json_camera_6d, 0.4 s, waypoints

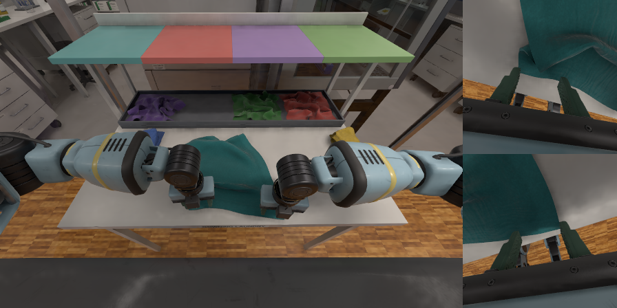R 132 175 500, 0 62 78, 99 9 -8, 60. L -102 155 516, 0 62 78, 99 -9 7, 60. Base. Head 0 52. Camera 1333, 0 -62 -78
{"right": {"position": [0.132, 0.175, 0.500], "rotation": [0.118, -0.777, 0.618, 0.993, 0.090, -0.076], "gripper": 0.060}, "left": {"position": [-0.102, 0.155, 0.516], "rotation": [-0.109, -0.777, 0.620, 0.994, -0.085, 0.069], "gripper": 0.060}, "base": [0.000, 0.000, 0.000], "head": [-0.001, 0.899]}

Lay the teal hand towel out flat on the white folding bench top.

{"right": {"position": [0.132, 0.186, 0.513], "rotation": [0.122, -0.777, 0.617, 0.993, 0.094, -0.077], "gripper": 0.060}, "left": {"position": [-0.102, 0.167, 0.529], "rotation": [-0.108, -0.777, 0.621, 0.994, -0.085, 0.067], "gripper": 0.060}, "base": [0.000, 0.000, 0.000], "head": [-0.001, 0.898]}
